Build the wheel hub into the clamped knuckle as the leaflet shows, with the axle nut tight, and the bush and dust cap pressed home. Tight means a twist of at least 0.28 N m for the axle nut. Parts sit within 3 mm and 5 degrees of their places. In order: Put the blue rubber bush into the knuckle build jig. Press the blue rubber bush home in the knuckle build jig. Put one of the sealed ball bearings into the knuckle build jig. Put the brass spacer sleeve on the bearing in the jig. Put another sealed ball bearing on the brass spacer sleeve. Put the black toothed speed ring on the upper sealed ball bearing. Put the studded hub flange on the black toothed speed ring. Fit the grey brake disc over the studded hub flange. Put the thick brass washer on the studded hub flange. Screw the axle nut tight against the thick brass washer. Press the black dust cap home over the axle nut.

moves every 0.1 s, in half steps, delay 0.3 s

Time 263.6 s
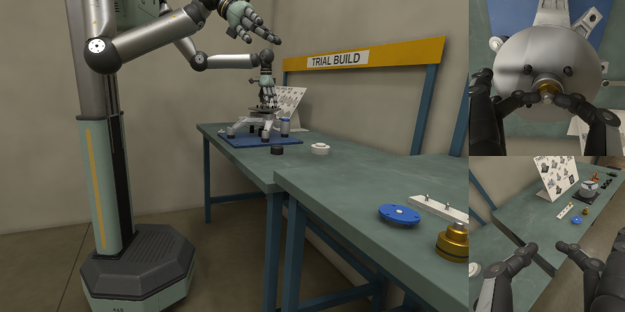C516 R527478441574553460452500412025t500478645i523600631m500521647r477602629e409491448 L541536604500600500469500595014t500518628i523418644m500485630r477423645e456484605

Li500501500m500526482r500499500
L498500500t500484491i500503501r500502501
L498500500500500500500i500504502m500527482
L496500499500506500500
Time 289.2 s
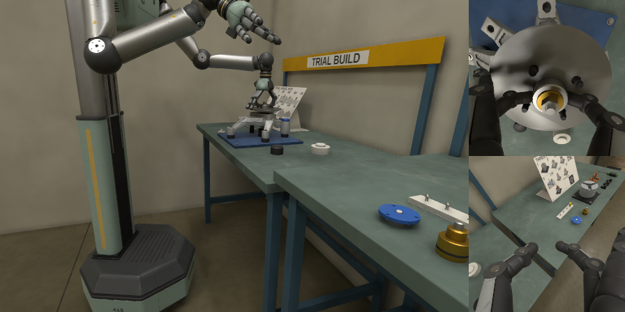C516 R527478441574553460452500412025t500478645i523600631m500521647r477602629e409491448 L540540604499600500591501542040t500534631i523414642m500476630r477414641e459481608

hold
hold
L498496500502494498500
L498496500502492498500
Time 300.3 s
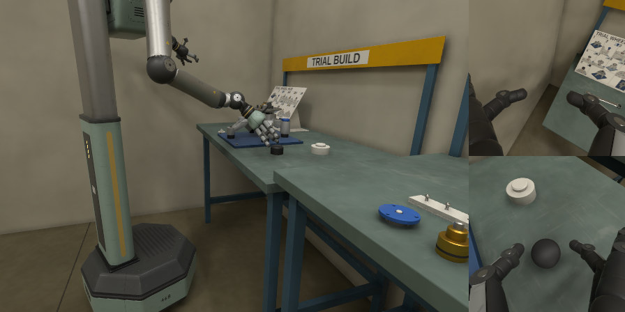C516 R548564529575564485480500402067t500456645i523600631m500541647r477602629e439498488 L432478725561553558569500428054t500537633i523398629m500465635r477399631e311424681

R500536502e508504515
R500526498e509502509
R501518496t500501500i500502498m500498500e507502509
R498512498t500505500m500495500e503502506
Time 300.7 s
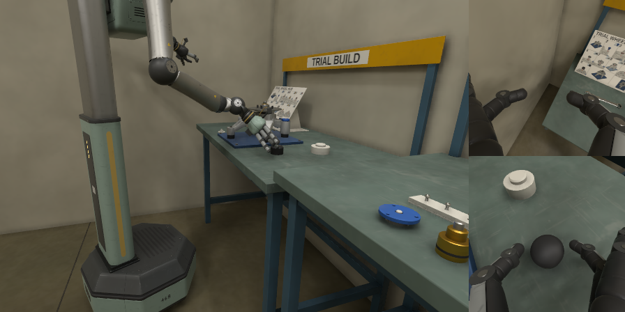C516 R548572530575565485480500402067t500456645i523600631m500541647r477602629e441499492 L432478726561553558569500428054t500537633i523398629m500465635r477399631e311424681

R498506498t500508500m500492500
Rt500511500m500489500
Rt500508500i500503497m500498500
Rt500508498i500502498m500487497r500498502
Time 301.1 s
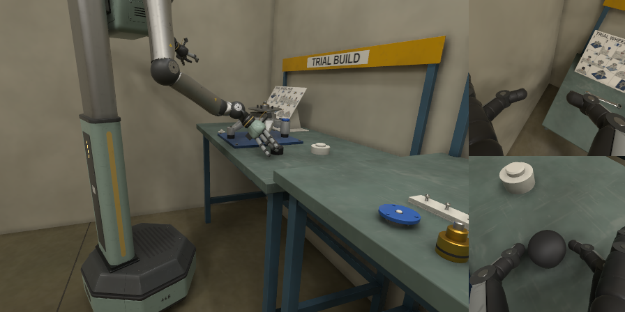C516 R549575530575564485480500402060t500460645i523599632m500537647r477602629e441499493 L432478725561553558569500428054t500537633i523398629m500465635r477399631e311424681

Rt500518495i500499500m500470490r500496504
Rt500528490i500497502m500455480r500494505
Rt500530490i500495504m500455480r500494505
Rt500532489i500496503m500455479r500494505
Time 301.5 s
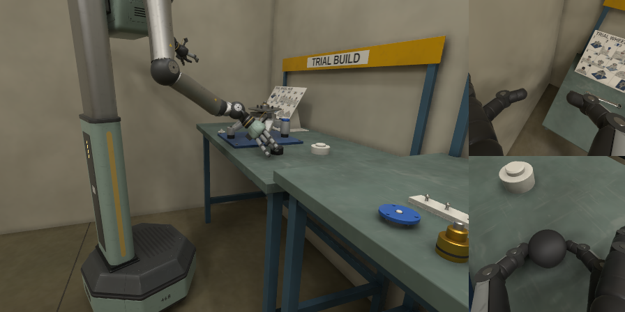C516 R549575530575565485480500402049t500465645i523598633m500532646r477601630e441499493 L432478726561553558569500428054t500537633i523398629m500465635r477399631e311424681

Ri500497502r500493505
R500496498
R500480498t500531489i500499500r500494504
R498464498500498500500r500493504
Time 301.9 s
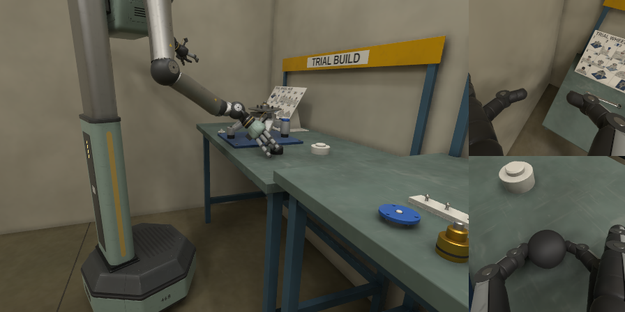C516 R549575530575565485480500402047t500466645i523590639m500531646r477594636e441499493 L432478725561553558569500428054t500537633i523398629m500465635r477399631e311424681

R498456502500486500500
R496452512500474498500m500454479r500495503e496480443
R489444535502468500500r500495502e500476443
R482440556502468500500e502480458
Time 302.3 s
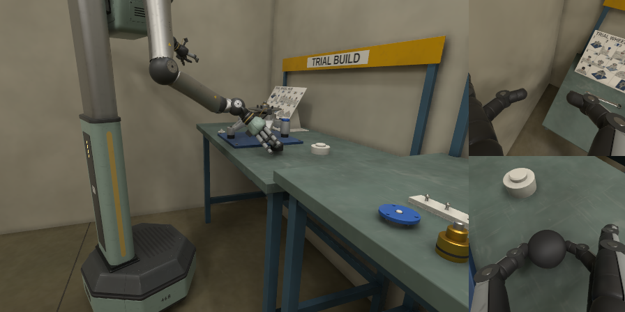C516 R548569530575564488485499401047t500466644i523585643m500531646r477586642e440498488 L432478726561553558569500428054t500537633i523398629m500465635r477399631e311424681

R480436570500470500500e506488475
R479434578500474500500r500496502e510494489
R479436580502478500500e512500502
R478436582502478500500e515502508
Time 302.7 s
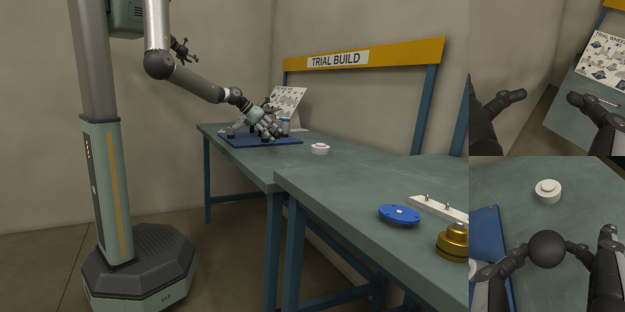C516 R545556542576564506508500400047t500466644i523584643m500531646r477581644e440494479 L432478725561553558569501428054t500537633i523398629m500465635r477399631e311424681

R479436580500476500500e517502508
R479434580500472500500e521500509
R479436580502470500500e521500507
R479438580502470500500e523502511
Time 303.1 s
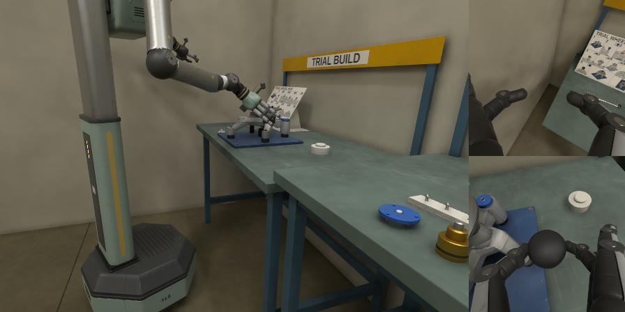C516 R541542560574565519525500403047t500466644i523584643m500531646r477577645e443494480 L432478726561553558569500428054t500537633i523398629m500465635r477399631e311424681

R479438578502470500500e522504517
R480444568502474500500e519506521
R485456552502480500500
R489470535500486500500
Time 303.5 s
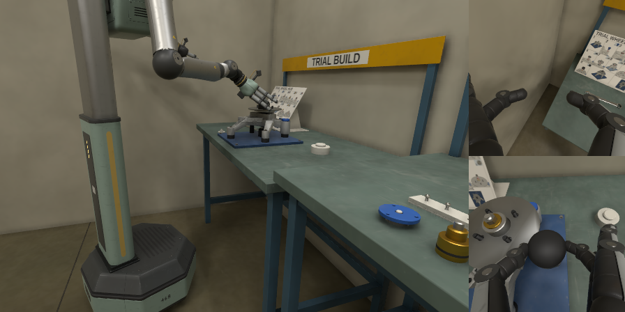C516 R536529578568565534545500411047t500466644i523584643m500531646r477577645e448494482 L432478725561553558569500428054t500537633i523398629m500465635r477399631e311424681

R494486515500492500500
R497494504
hold
hold
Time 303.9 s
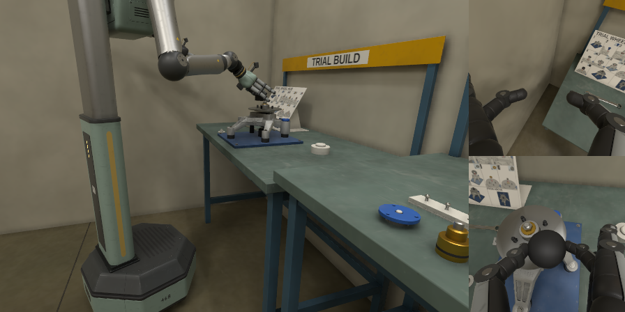C516 R534522587564565542555499416047t500466644i523584643m500531646r477577646e450495485 L432478726561553558569500428054t500537633i523398629m500465635r477399631e311424681

R507500511
R514502526
R518504541
R522506547
R523506550e530504549
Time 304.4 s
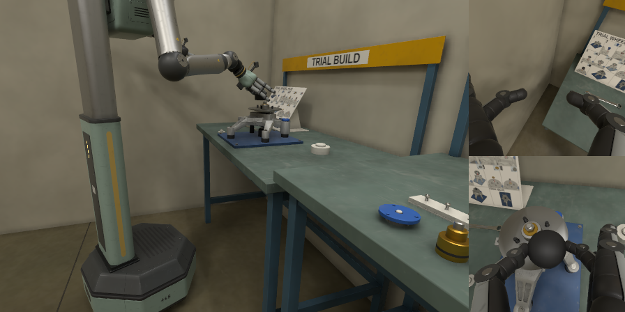C516 R534522589564564542555500417047t500466644i523584643m500531646r477577646e451496489 L432478725561553559569500428054t500537633i523398629m500465635r477399631e311424681

R520506545e528502544
R516512532e519502535
R509520519e509504523
R503522508e503502510
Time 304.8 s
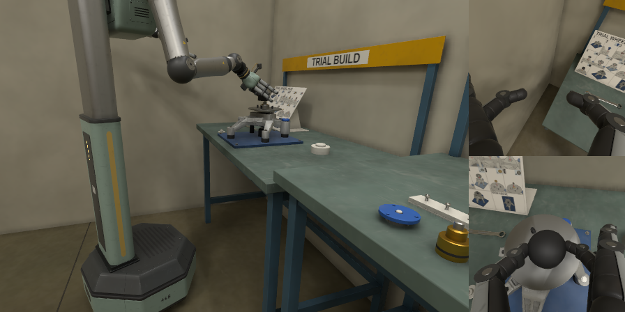C516 R540524599564565542555500416047t500466644i523584643m500531646r477577646e457497498 L432478726561553558569500428054t500537633i523398629m500465635r477399631e311424681

R500520500
R501518496
R499518496
R498520498
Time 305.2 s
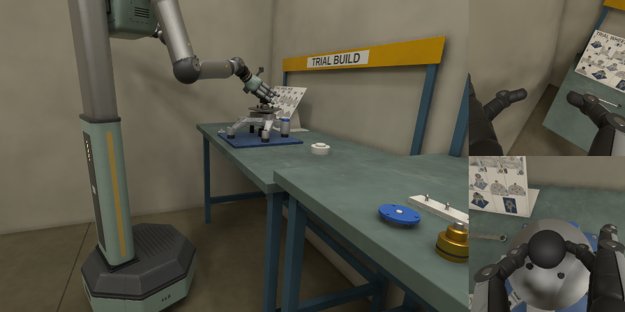C516 R541528604564565542555500416047t500466644i523584643m500531646r477577646e458498501 L432478726561553558569500428054t500537633i523398629m500465635r477399631e311424681

R498520498
R498520498
hold
hold
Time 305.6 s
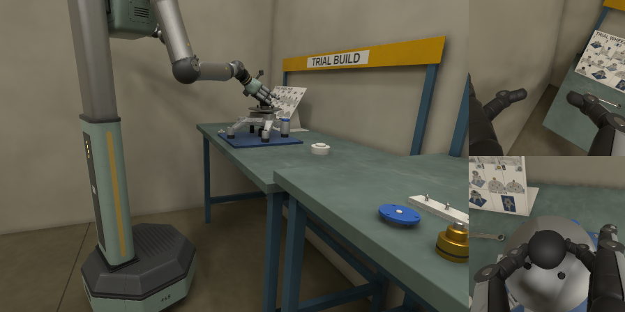C516 R542531603565564542555500416047t500467644i523584643m500532646r477577646e458498501 L432478725561553558569500428054t500537633i523398629m500465635r477399631e311424681

hold
hold
hold
R500510498
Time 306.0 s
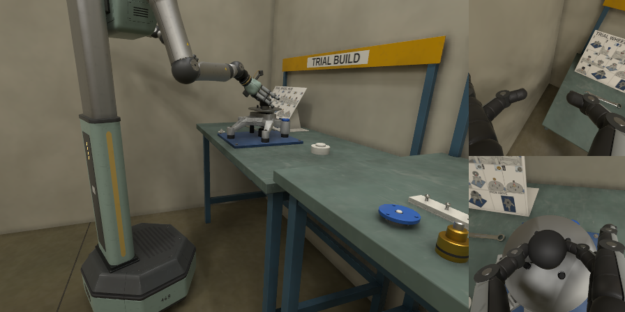C516 R542531603565563542555500416047t500467644i523584643m500532646r477577646e458498501 L432478725561553558569500428054t500537633i523398629m500465635r477399631e311424681

R500502498
R500498500
R500494500
hold
hold
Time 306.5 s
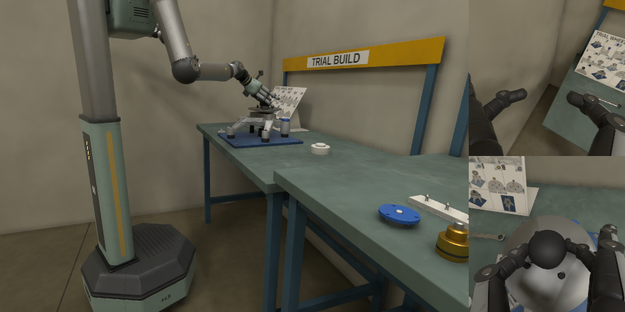C516 R542531603564564542555499416047t500467644i523584643m500532646r477577646e458498502 L432479726561553558569500428054t500537633i523398629m500465635r477399631e311425681

R498492500
R500490500
hold
hold
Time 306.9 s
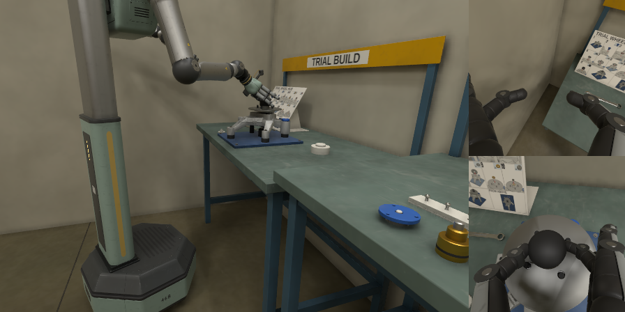C516 R542531603564565541555499416047t500467644i523584643m500532646r477577646e458498502 L432478726561553558569500428054t500537633i523398629m500465635r477399631e311424681

R500494500t500523493i500504498m500464487 Lt500502502m500498502
R500498500502498498500t500508499i500501499m500487498 Lt500505507m500495507
Rt500499500i500499500m500500501 Lt500507510m500492511
R500498498502498500500i500499501 Lt500509509m500490509
Rt500499500m500499500 Lt500510506m500490505
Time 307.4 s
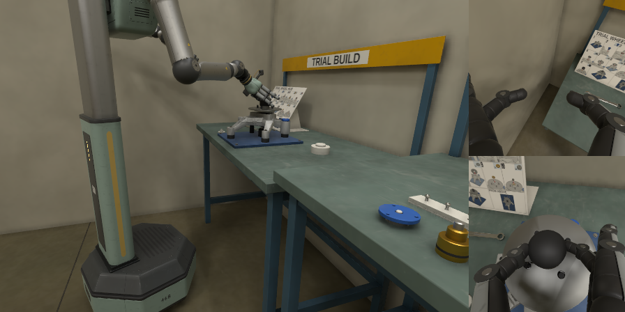C516 R542531603564565541555499416047t500467644i523585642m500532646r477577646e458498502 L432478725561553558569500428056t500538634i523398629m500464636r477399631e311424681

Rm500500499 Lt500511503m500490502
Rt500497500i500502499m500502499r500505498 Lt500512501m500489501
R498498498t500493500i500508495m500506499r500511494 Lt500512500m500489500
R498484498t500491500i500509494m500507500r500514492 Lt500512500m500489500
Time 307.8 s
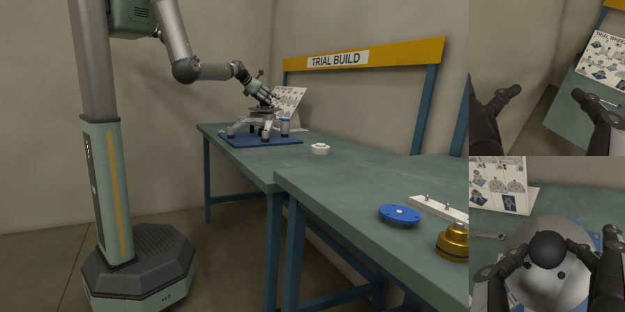C516 R542531603564564543556500417052t500465645i523585643m500535647r477577646e457498501 L432478726561553558569500428080t500549645i523398629m500451646r477399631e311424681

R499468496t500498500i500512491m500501500r500516489e508496499 Lt500511500m500489500
R503448490500498500500t500497500m500502500r500514490e508496497 Lt500512500m500489500
R507432481t500496500i500504496m500504500r500510493e500500498 Lt500510500m500490500
R516434458500496500500t500492500i500504497m500508500r500506496e482506497
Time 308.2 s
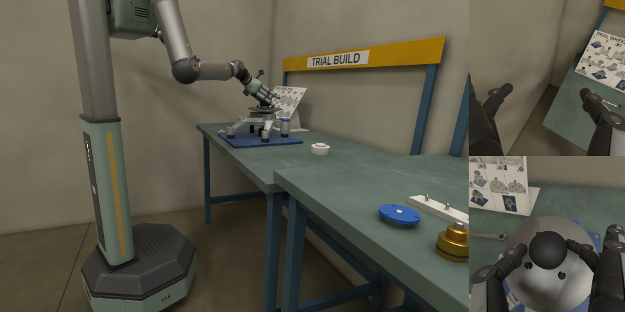C516 R541528603564564543556500417064t500459645i523592638m500540646r477588640e458498501 L432478726561553558569500428107t500563645i523398629m500438647r477399631e311424681

R525442435t500489500i500507494m500511500r500503497e466510499 Lt500504500
R529450421502496502500t500488500m500512500e460512511
R530454419502496500500t500487500i500504496m500512500r500501499
R530458417500496500500t500487500i500502498m500511500
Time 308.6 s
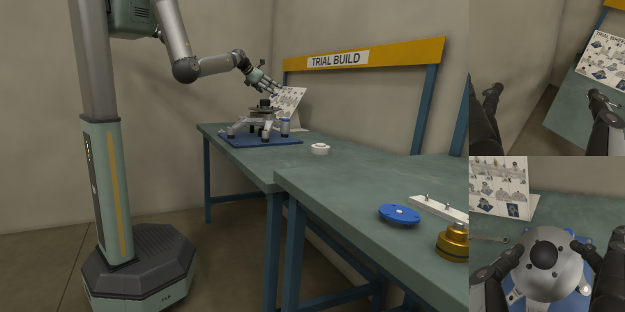C516 R544515597563564544558499418073t500454645i523596635m500545646r477601630e455499500 L432479726561553558569500428126t500574645i523398629m500426647r477399631e311424681

R530458417500496500500t500487500m500511500r500503498e503506547
R529460425500496500500t500487500i500501499m500511500r500504496e531498537
R526466433500496502500t500489500m500512500r500502498e546492517
R519474448500496502500t500491500m500509500e544488502
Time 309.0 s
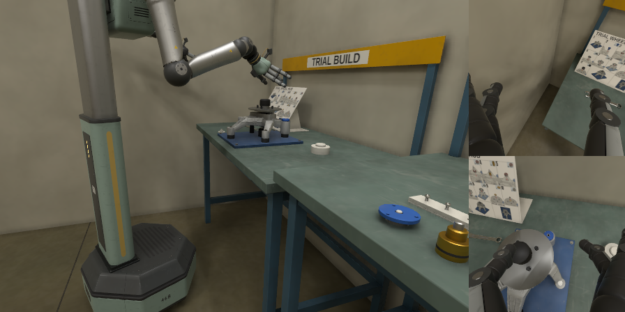C516 R550505580562564546560500420101t500440645i523602630m500559647r477600632e450501507 L432478725561553558569500428126t500576645i523398629m500426647r477399631e311424681

R513482463
R507488481t500496500m500502500
hold
hold
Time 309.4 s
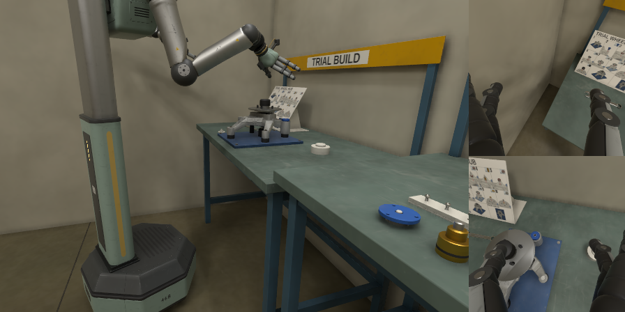C516 R555499567561564547561500421126t500427645i523602629m500573646r477602629e457499508 L432478725561553558569500428126t500576645i523398629m500426647r477399631e311424681

hold
hold
hold
hold
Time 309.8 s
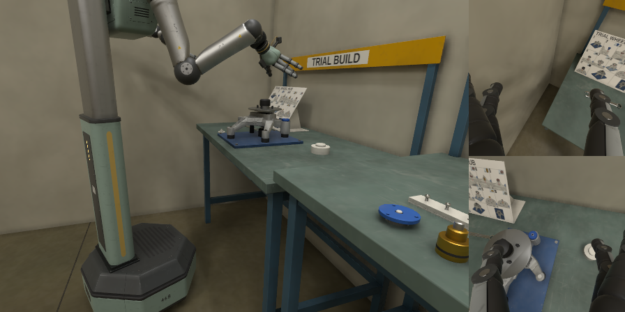C516 R555498566560564547562500421126t500424645i523603629m500574646r477602629e458499507 L432478725561553558569500428126t500576645i523398629m500426647r477399631e311424681

hold
hold
hold
hold
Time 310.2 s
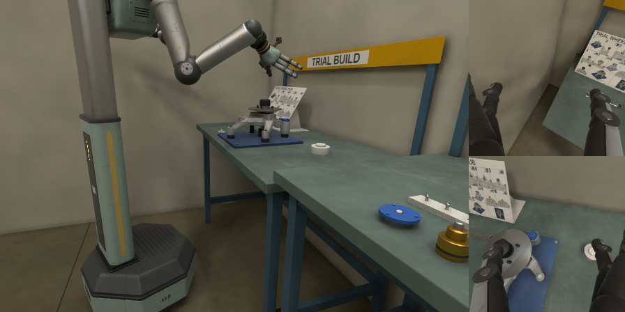C516 R555498566560564547562500421126t500424645i523603629m500574646r477602629e458499507 L432478725561553558569500428126t500576645i523398629m500426647r477399631e311424681

hold
hold
hold
hold
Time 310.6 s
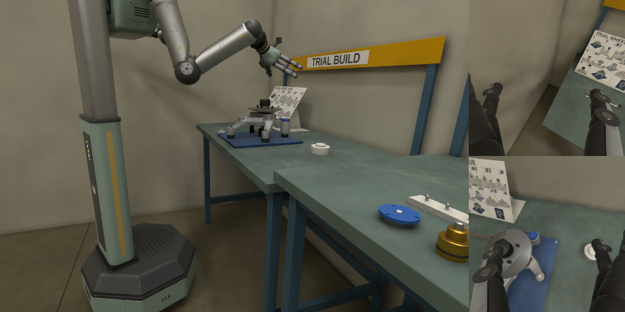C516 R555498566560564547562500421126t500424645i523603629m500574646r477602629e458499507 L432478725561553558569500428126t500576645i523398629m500426647r477399631e311424681

done
